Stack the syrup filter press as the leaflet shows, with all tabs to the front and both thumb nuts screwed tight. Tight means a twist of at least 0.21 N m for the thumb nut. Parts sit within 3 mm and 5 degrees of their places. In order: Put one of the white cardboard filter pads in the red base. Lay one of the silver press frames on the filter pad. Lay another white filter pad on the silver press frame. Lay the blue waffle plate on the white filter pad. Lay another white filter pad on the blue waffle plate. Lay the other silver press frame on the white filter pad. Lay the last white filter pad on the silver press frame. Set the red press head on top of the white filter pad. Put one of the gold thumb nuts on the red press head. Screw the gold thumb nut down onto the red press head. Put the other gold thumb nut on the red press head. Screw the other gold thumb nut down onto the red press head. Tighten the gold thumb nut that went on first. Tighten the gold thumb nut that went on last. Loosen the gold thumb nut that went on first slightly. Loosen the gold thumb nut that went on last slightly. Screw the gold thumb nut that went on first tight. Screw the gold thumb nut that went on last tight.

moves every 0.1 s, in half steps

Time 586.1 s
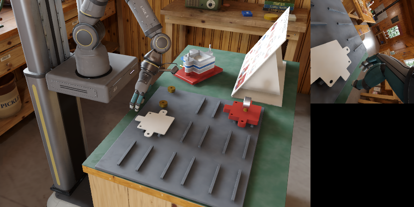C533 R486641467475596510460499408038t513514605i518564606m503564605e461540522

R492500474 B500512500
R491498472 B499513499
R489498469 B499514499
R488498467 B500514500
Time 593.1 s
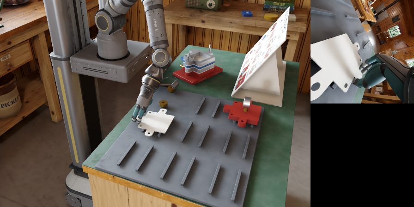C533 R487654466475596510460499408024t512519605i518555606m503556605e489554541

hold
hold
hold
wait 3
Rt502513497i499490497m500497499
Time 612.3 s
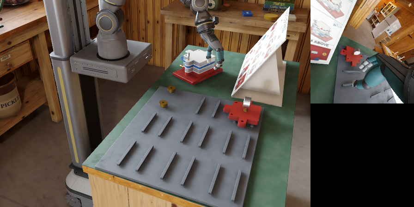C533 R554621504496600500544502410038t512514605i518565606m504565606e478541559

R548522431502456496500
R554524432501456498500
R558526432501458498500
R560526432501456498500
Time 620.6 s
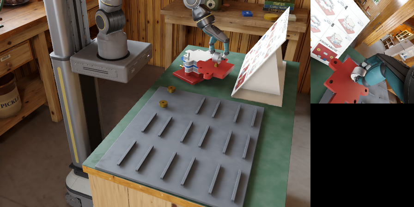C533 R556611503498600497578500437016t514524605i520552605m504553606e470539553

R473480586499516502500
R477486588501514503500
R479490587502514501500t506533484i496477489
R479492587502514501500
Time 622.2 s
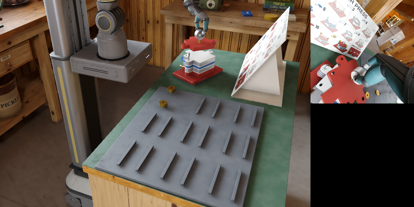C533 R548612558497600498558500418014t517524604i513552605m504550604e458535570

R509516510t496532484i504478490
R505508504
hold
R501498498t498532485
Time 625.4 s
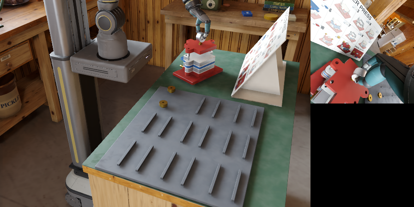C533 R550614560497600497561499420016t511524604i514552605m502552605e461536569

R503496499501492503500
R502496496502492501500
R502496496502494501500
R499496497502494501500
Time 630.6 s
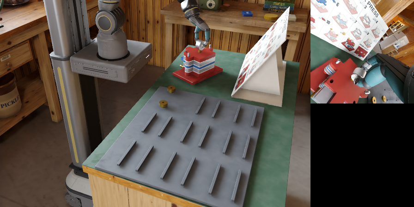C533 R550623559496600496565500424026t511519604i516558605m503558605e465536568

Rt501489500i502513500m500512500
Rt501492500
hold
hold
hold
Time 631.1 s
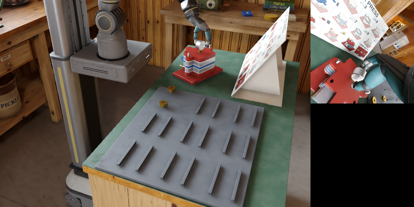C533 R549623559496600496565500424046t512510604i517569605m503568605e465536568

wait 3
R500488500
R497474501
R498456499
R498448495500498500500
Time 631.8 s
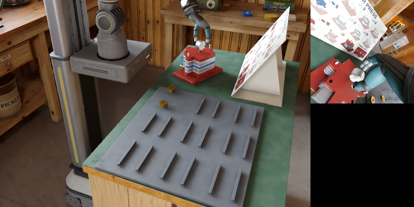C533 R549620560496600496565499424046t512510604i517569605m503568605e463536569

R493454486502488501500
R484470476502474501500
R474486465502464501500
R470496459502458501500
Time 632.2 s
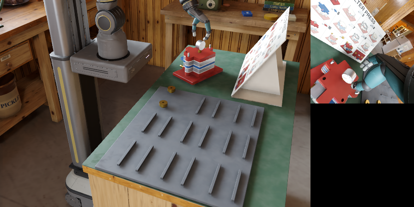C533 R547614557496600496574500432046t512510604i517569605m503568605e455535571

R471502457502456501500
R471506457502456501500
R471506457500456500500
R469504456500454500500
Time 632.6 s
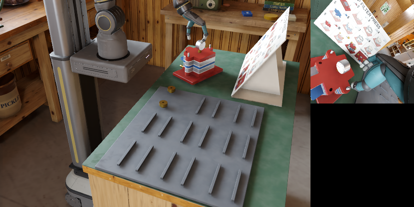C533 R542614550497600496588501453046t512510604i517569605m503568605e447535572

R469504456500454500500
R469504456502454501500
R469506456502454501500
R469508456502454501500
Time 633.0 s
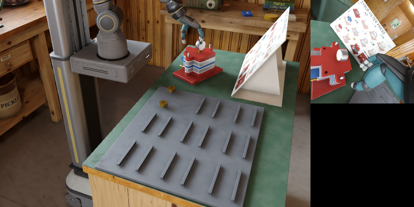C533 R536615543498600496598501479046t512510604i517569605m503568605e442536567

R469508456500456500500
R469508456500456500500
R469508456500456500500
R468508453502454501500e508502473
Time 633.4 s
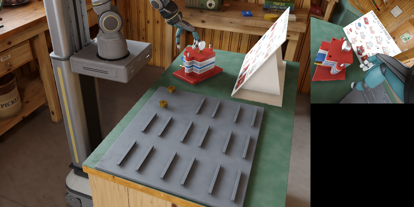C533 R530616536499600497600501505046t512510604i517569605m503568605e440537560

R468506453502454501500
R465506454502454501500
R467508455502454501500
R467508455501456503500
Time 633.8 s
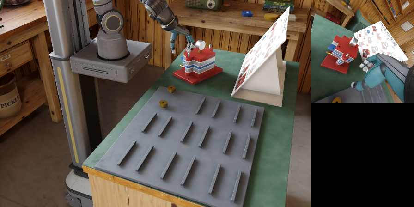C533 R525617529500600498596501528046t512510604i517569605m503568605e443537557

R471506457501456503500e620492544
R474502456500458500500e666504570
R476502459498460499500e669518559
R479502463499462497500
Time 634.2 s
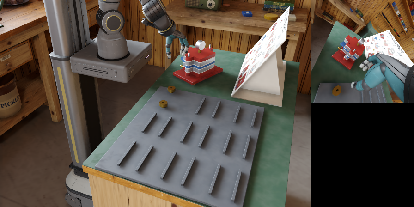C533 R519618521500600498584502554046t512510604i517569605m503568605e466537565

R477502468500466500500
R479504473502470501500
R485504480502476501500
R489504486502484501500
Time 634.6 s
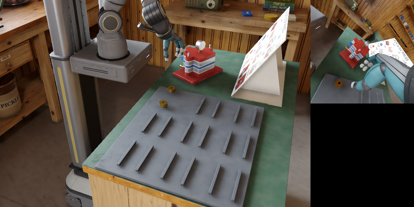C533 R516619517500600498573501568046t512510604i517569605m503568605e478540563

R493502490502490501500
hold
hold
hold
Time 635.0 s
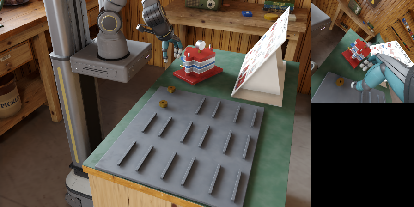C533 R515619516500600499569501572046t512510604i517569605m503568605e480541562

hold
R500506500e499508502
R500520500e499522502
R500538500e501540503
R501554498e502552501
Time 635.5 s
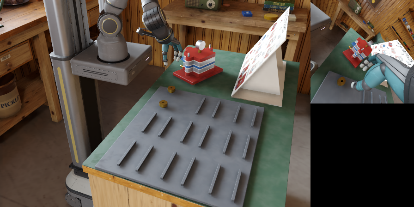C533 R515623516500600499569501572046t512510604i517569605m503568605e480544562

R501566498e505558498
R501566498e505558498
R500560500e502554501
R500554500e499552502
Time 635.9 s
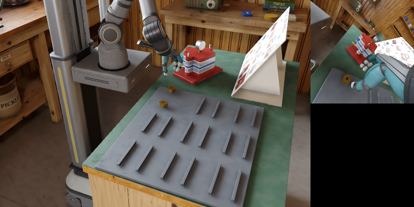C533 R515634516500600499569501572046t512510604i517569605m503568605e481554562

R500550500e499552502
R501544498e497550503
R501530498e492542503
hold
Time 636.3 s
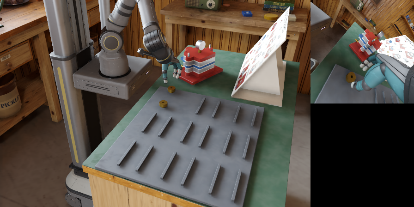C533 R515641516500600499569501572046t512510604i517569605m503568605e480563562

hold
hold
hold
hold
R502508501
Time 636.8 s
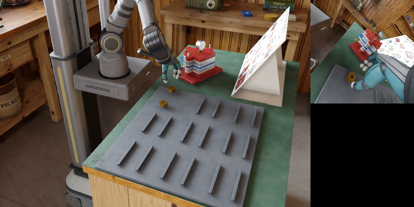C533 R515641516500600499569501572046t512510604i517569605m503568605e480564562

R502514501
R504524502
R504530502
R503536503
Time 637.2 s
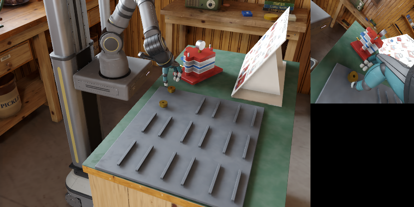C533 R515646516500600499569501572046t512510604i517569605m503568605e481565561

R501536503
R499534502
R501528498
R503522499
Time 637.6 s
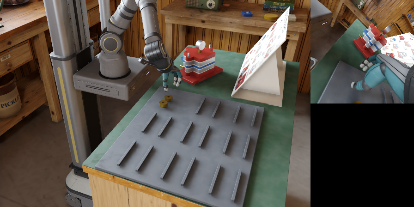C533 R515651516500600499569501572046t512510604i517569605m503568605e484567560

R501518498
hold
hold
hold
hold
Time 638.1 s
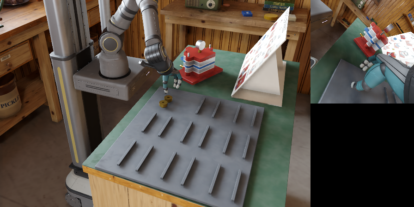C533 R515653516500600499569501572046t512510604i517569605m503568605e486567560

R500490500
R500480500
R500468500e484488511
R501462498500502500500
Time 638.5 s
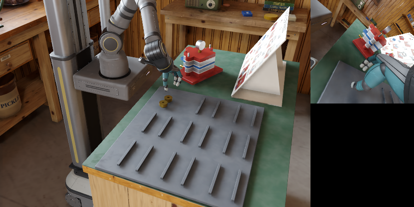C533 R515649517500600499569501572046t512510604i517569605m503568605e484566560

R501464494500510500500
R501470487500520500500
R497482481500532500500
R495492476500538500500e486492507
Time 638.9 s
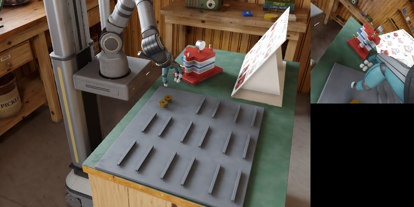C533 R515645514500600499578501563046t512510604i517569605m503568605e480564562

R494498473500542500500
R494500473500544500500
R496500474500544500500
R496498474500544500500
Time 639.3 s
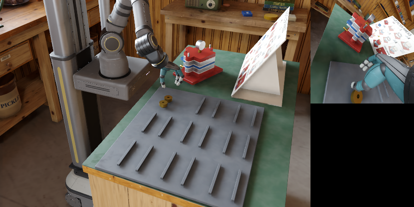C533 R514645510500600499591501541046t512510604i517569605m503568605e478563563

R496500474500544500500
R497500477500544500500e485494513
R496502474500544500500
R496500474500544500500
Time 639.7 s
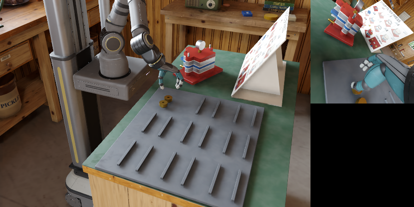C533 R514645506499600499599501516046t512510604i517569605m503568605e475562565

R496500474500544500500
R495500476500544500500
R495500476500542500500e502500521
R495502476498538499500
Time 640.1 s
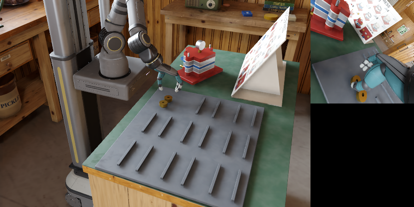C533 R513645502499600500599501490046t512510604i517569605m503568605e474561567

R496506479497532501500
R498510484499526502500
R498516490500516500500
R500518496500508500500
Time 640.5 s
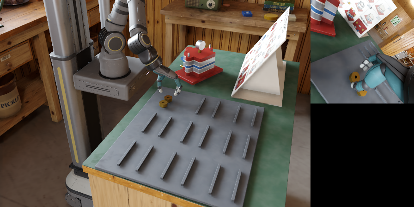C533 R512647499499600499597501475046t512510604i517569605m503568605e476562569

hold
hold
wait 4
R502502501
hold
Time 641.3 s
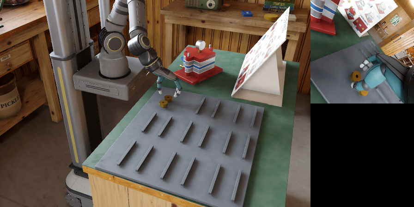C533 R512648499499600499597501475046t512510604i517569605m503568605e476562568

hold
hold
R499504497
R499510497
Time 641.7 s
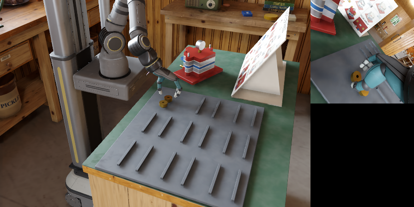C533 R512649499499600499597501475046t512510604i517569605m503568605e476562568

R500518496
R500522496
R500520496
R500516496
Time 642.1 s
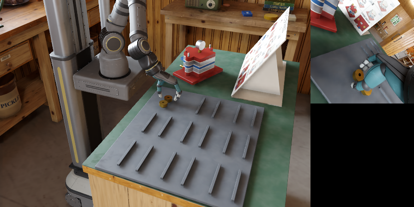C533 R512652499499600499597501475046t512510604i517569605m503568605e477563566

R501510498
hold
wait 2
Rt500504500i500497500m500497500
Rt500506500i500495500m500495500
